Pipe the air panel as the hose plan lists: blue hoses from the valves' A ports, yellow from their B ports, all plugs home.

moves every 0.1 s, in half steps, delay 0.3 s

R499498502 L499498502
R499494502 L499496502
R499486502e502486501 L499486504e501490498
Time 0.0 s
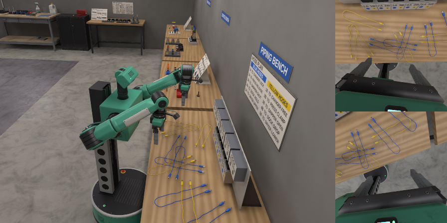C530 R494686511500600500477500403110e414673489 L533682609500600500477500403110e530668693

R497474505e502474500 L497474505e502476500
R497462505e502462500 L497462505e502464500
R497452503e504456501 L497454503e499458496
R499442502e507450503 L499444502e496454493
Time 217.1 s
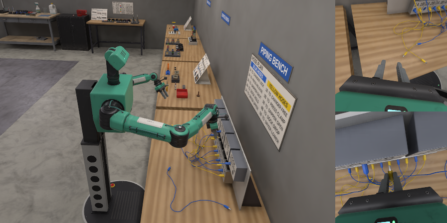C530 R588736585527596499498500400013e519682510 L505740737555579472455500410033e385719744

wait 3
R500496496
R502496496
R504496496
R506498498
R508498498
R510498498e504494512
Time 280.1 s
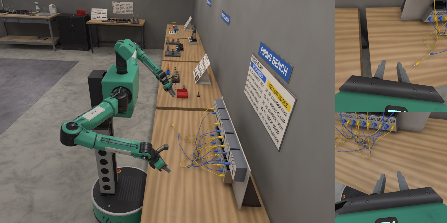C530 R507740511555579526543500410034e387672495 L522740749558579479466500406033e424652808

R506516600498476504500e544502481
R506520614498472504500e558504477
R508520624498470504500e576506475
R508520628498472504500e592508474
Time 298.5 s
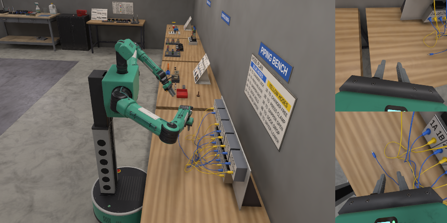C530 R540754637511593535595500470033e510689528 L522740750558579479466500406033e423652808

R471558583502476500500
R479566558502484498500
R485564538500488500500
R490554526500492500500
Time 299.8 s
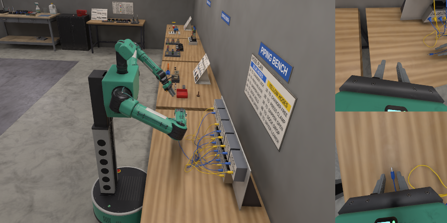C530 R531777666501593537600500497033e520705556 L522740750558579479466500406033e423652808

R500536490500502500500e496514502
R502542490
R500542494500502500500
R498536494
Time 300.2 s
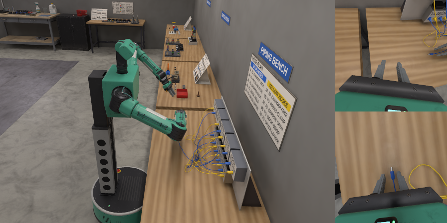C530 R531782665501593537600500497033e519707555 L522740750558579479466500406033e423652808

R500526496
R498518496
hold
hold
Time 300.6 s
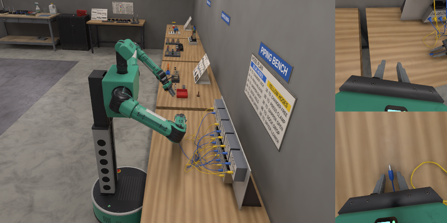C530 R531790664501593537600500496033e518711556 L522740750558579479466500406033e423652808

R500502498500502500467
hold
R498502498500500500500
R498502498
R498498496
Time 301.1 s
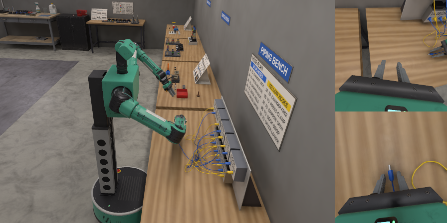C530 R531791664502593537600500496025e517712556 L522740750558579479466500406033e423652808

R498484496
R498462492
R498438490500502500500
R502424484500508500500e508456478
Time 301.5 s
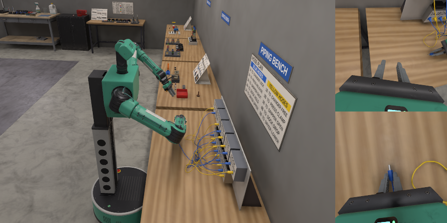C530 R531791664501593537600500496013e517711556 L522741750557579479466500406033e423652808

R518416476500522500500e506452472
R532416471500538500500e501460470
R540428471500550500500e500470476
R544438471500554500500
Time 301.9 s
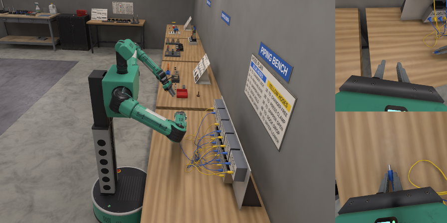C530 R533776661505593537599500488013e518703551 L522740750558579479466500406033e423652808

R546444471500554500500
R546444471500556500500
R546446473500556498500
R548446473500556498500
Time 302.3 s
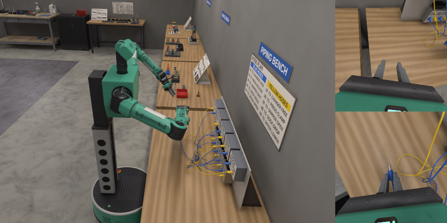C530 R541763655516593533590500456013e518697546 L522740750558579479466500406033e423652808

R550448477500554500500e510474512
R552448481500556500500e514472520
R552448483500556500500e514476522
R550450483500554500500e514478526
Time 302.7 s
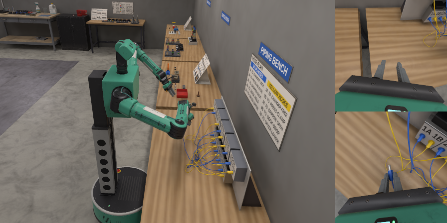C530 R552752650528593524565500424013e519693546 L522740750558579479466500406033e423652808

R546452485500548498500
R538460487500542498500
R532468487500534500500
R528472492500528500500
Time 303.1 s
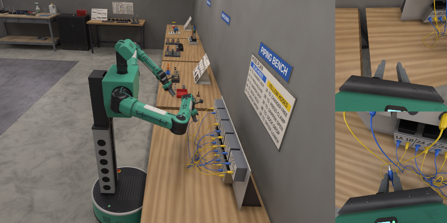C530 R563741647535593511530500405013e522688551 L522740750558579479466500406033e423652808

R524478494500522500500
R516486494500514500500
R508494496
R500498496500502498500
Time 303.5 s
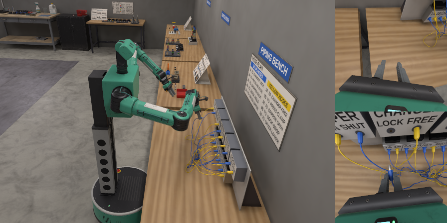C530 R570735646537593502506500400013e524685555 L522740750557579479466500406033e423652808

R498498498
hold
hold
hold
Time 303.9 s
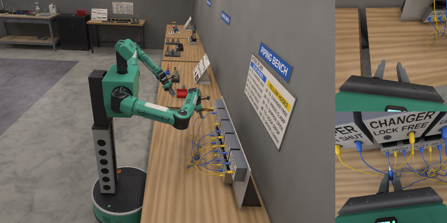C530 R572734645537593501501500400013e524685556 L522740750558579479466500406033e423652808

R498498496
hold
R498498496
hold
hold
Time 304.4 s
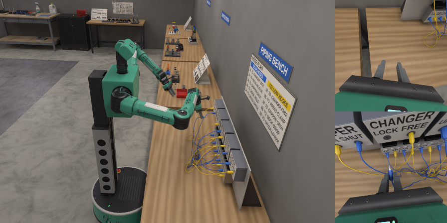C530 R572734645538593501501500400013e524685555 L522740750558579479466500406033e423652808

R512498496500502500500
R526500496500506500500
R542504495500506500500
R550506495500504500500e506498520
R550508495e506496520
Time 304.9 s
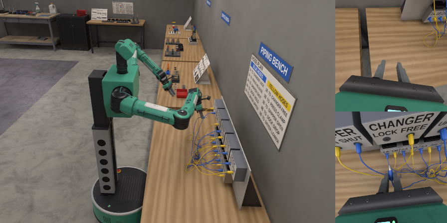C530 R575734645537593500500500400013e524685557 L522740750558579479466500406033e423652808

R546506497
R534504497
R524502498
R512500496
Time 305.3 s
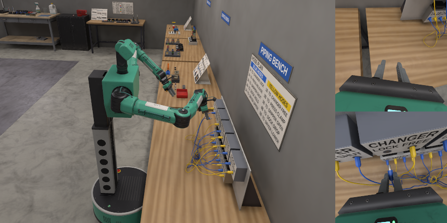C530 R586736644537593499498500400013e525685560 L522740750557579479466500406033e423652808

hold
hold
R496498498
hold
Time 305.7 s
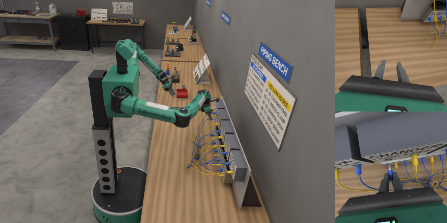C530 R589737644537593499498500400013e526685562 L522740750557579479466500406033e423652808

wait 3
R498498498
R502498498
R504496498
R506496498
R508498498
